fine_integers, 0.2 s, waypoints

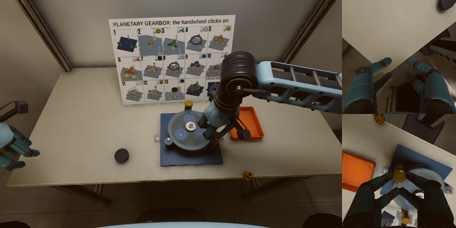R 364 -137 95, 0 0 -100, -40 92 0, 20, tips 18 -17 131, 19 19 131, -19 6 127, -19 -5 127. L 290 370 134, 0 0 -100, -65 -76 0, 28, tips 19 22 131, 19 -23 131, -19 -22 131, -19 21 131. Base. Head -1 56. Camera 125 -2 538, 56 -1 -83, -2 -100 0
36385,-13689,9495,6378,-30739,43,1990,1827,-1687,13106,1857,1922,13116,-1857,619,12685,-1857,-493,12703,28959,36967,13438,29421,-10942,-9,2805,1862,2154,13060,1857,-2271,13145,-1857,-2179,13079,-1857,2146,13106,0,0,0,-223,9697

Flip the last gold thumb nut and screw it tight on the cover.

36535,-14512,9559,-848,-31368,44,449,1843,74,12405,1857,-678,11916,-1857,-538,12082,-1857,669,12092,28928,36951,13451,29433,-10948,-12,2907,1862,2231,13061,1857,-2277,13140,-1857,-2204,13086,-1857,2153,13101,-84,101,-10,-217,9695
